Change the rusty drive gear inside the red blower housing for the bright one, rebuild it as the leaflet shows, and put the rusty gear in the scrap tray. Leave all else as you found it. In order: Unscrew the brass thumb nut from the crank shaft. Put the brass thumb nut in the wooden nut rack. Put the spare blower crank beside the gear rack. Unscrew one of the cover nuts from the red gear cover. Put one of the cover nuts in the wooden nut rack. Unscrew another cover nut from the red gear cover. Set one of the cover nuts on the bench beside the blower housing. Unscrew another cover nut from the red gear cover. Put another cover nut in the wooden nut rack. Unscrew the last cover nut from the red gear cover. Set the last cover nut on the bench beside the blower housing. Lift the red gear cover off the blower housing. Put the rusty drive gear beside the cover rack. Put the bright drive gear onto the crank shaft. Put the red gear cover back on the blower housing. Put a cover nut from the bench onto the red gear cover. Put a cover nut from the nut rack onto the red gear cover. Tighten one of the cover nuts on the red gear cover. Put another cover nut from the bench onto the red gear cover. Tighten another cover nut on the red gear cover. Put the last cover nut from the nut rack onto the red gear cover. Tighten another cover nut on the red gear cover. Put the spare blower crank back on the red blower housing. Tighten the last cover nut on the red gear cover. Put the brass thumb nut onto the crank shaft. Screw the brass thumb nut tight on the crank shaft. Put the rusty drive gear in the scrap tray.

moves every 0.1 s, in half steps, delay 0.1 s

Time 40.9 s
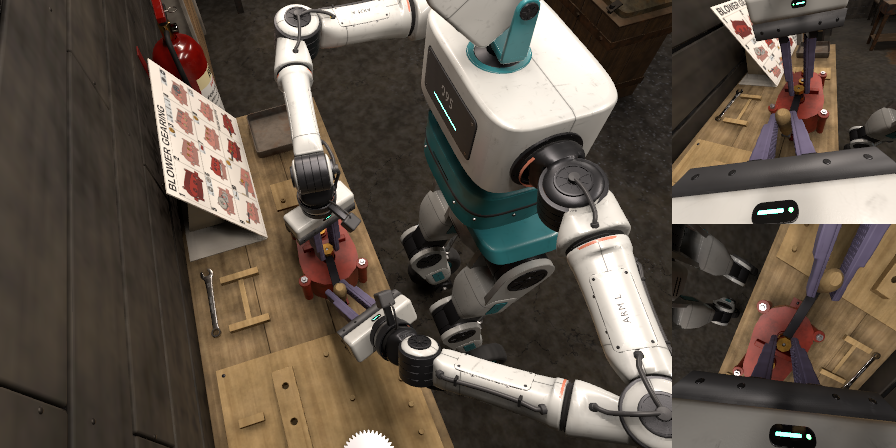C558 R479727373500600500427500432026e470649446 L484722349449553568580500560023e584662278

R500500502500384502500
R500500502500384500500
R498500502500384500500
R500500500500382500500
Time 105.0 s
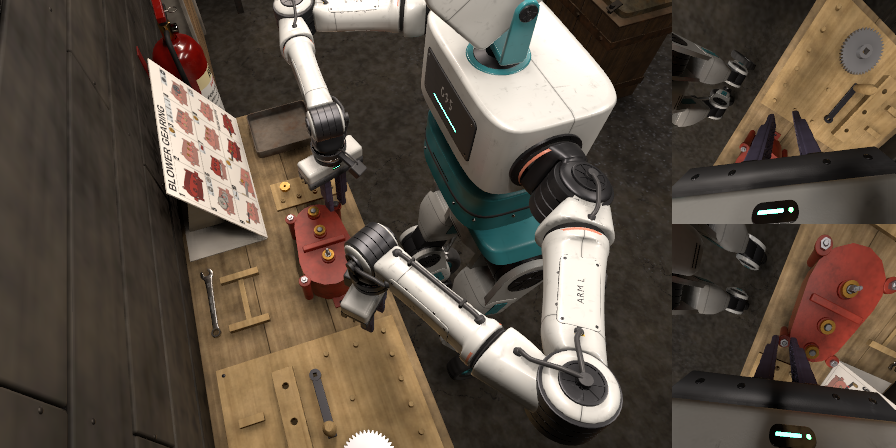C558 R482733407500600500417500445021e466661480 L501722333500600500451500413032e555648281

hold
hold
R500500500500492500500
R500500500500450498500
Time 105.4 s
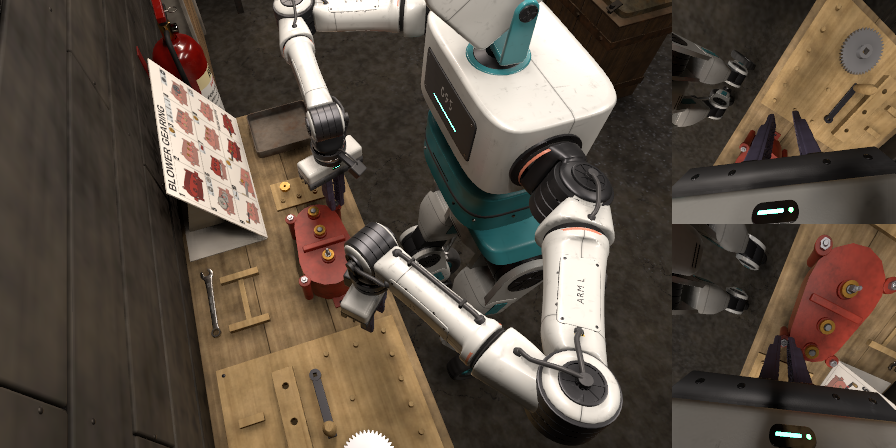C558 R482733407500600500417500445012e466661480 L501722333500600500451500413032e555648281

R500500500500406498500e499494504
R500500500498388500500
R500500500500384500500
R500500500500384500500
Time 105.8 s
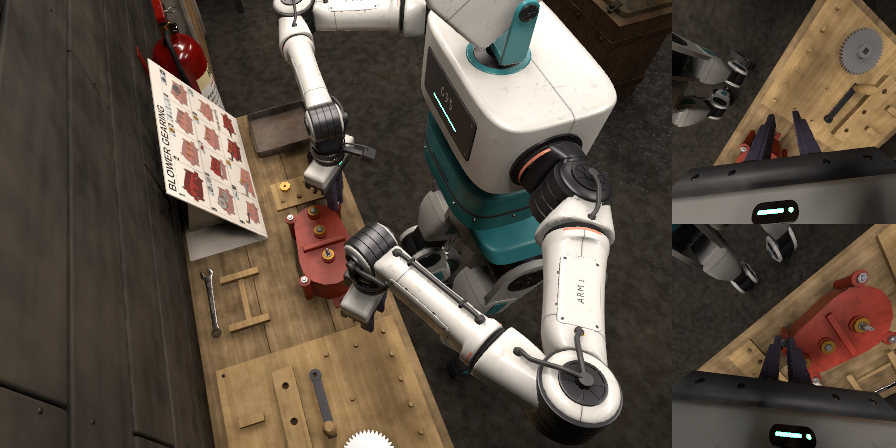C558 R482733407500600500461500408012e466660480 L501721333500600500451500413032e555648281

R500500500500384500500
R500500500500382500500e498490502
R500500500500382500500
R500500500500384500500
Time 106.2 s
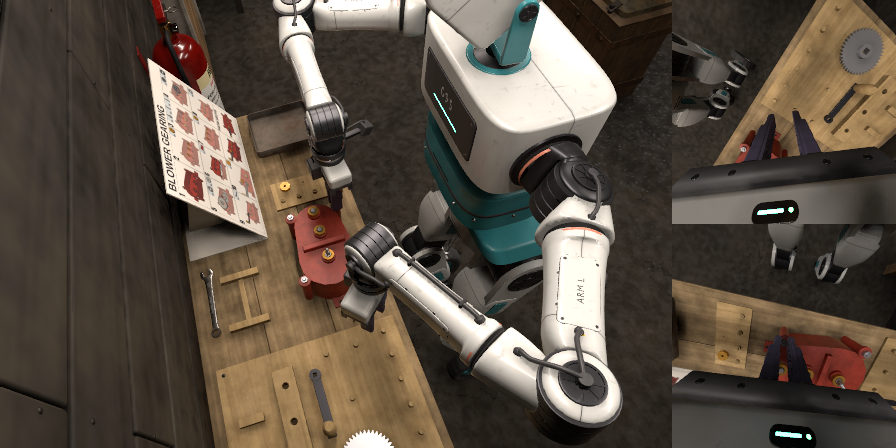C558 R482733407500600500547500412012e466659479 L501722333500600500451500413032e555649281

R500500500500384500500
R500500500500384500500
R500500500500382498500
R500500500500382498500
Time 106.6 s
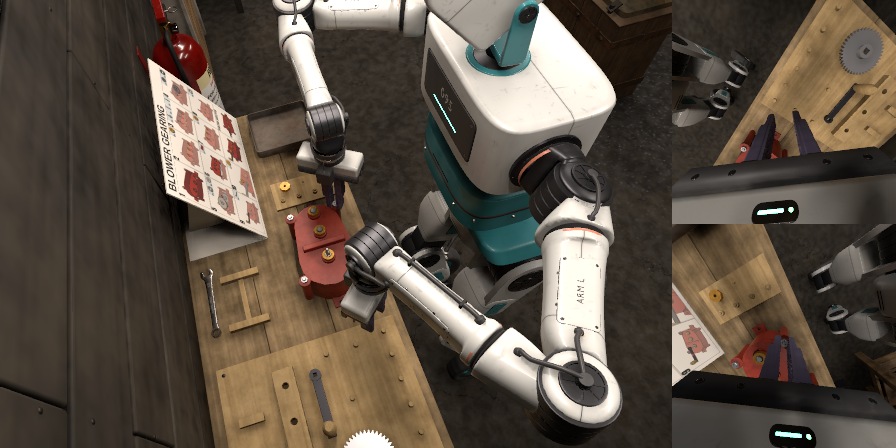C558 R482733407500600500598501480012e466659479 L501721333500600500451500413032e555649281

R500500500500384500500e500492500
R500500500500384500500
R500500500500384500500
R500500500500384500500
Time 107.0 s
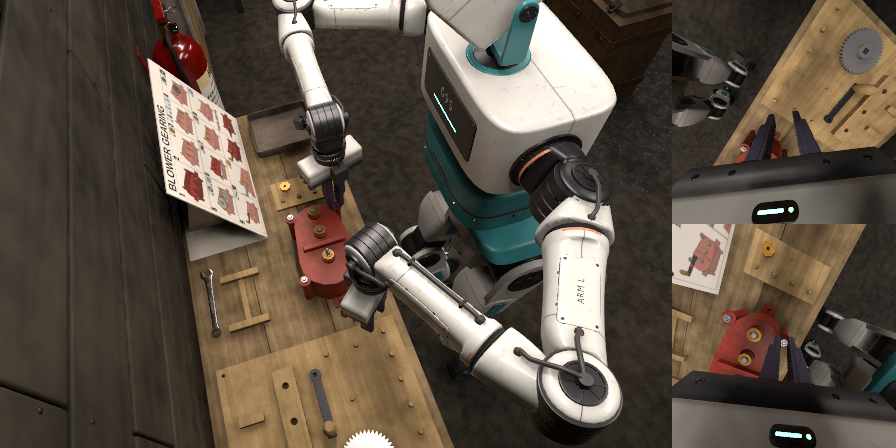C558 R482733407500600500577500563012e466658479 L501721333500600500451500413032e555648281

R500500500500382500500
R500500500500382498500
R500500500500384500500
R500500500500384500500
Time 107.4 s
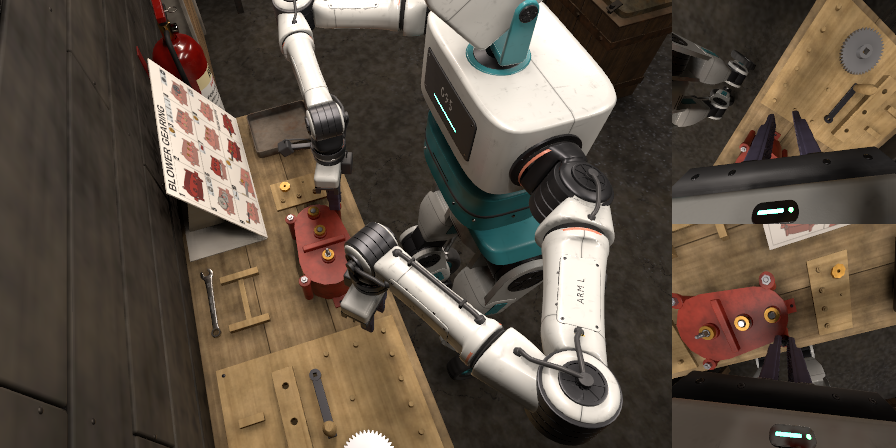C558 R482733407500600500499500600012e466658480 L501722333500600500451500413032e555648281

R500500500500382500500e500492498
R500500500500382500500
R500500500500384500500
R500500500500384500500
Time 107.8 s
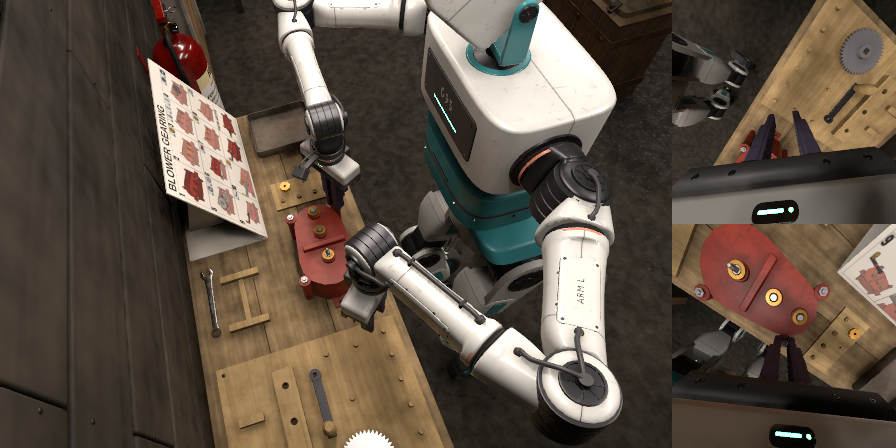C558 R482733407500600500422500563012e466657480 L501722333500600500451500413032e555649281

R500500500500392500500
R500500500500432500500
R500500500500476500500
hold
